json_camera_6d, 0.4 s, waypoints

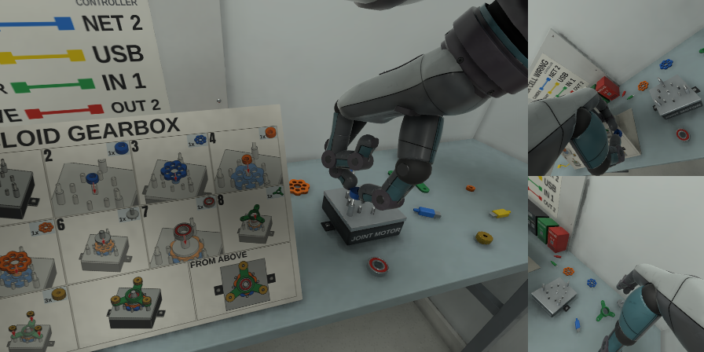R 400 -160 396, 0 83 56, -42 -50 75, 119, tips 21 -13 152, 30 130 154, 6 130 155. L 107 21 317, -19 87 45, 51 48 -72, 2, tips 24 -41 134, 27 -71 136, 9 -56 79. Base. Camera 1249, 0 -83 -55
{"right": {"position": [0.400, -0.160, 0.396], "rotation": [-0.905, 0.236, -0.353, -0.424, -0.503, 0.753], "gripper": 0.119, "thumb": [0.021, -0.013, 0.152], "index": [0.030, 0.130, 0.154], "middle": [0.006, 0.130, 0.155]}, "left": {"position": [0.107, 0.021, 0.317], "rotation": [0.840, -0.086, 0.535, 0.506, 0.478, -0.718], "gripper": 0.002, "thumb": [0.024, -0.041, 0.134], "index": [0.027, -0.071, 0.136], "middle": [0.009, -0.056, 0.079]}, "base": [0.000, 0.000, 0.000]}

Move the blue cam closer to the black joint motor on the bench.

{"right": {"position": [0.400, -0.160, 0.397], "rotation": [-0.905, 0.236, -0.353, -0.424, -0.502, 0.753], "gripper": 0.119, "thumb": [0.021, -0.013, 0.152], "index": [0.030, 0.130, 0.154], "middle": [0.006, 0.130, 0.155]}, "left": {"position": [0.103, 0.131, 0.390], "rotation": [0.841, -0.087, 0.535, 0.506, 0.477, -0.719], "gripper": 0.000, "thumb": [0.026, -0.052, 0.129], "index": [0.029, -0.061, 0.131], "middle": [0.008, -0.056, 0.079]}, "base": [0.000, 0.000, 0.000]}
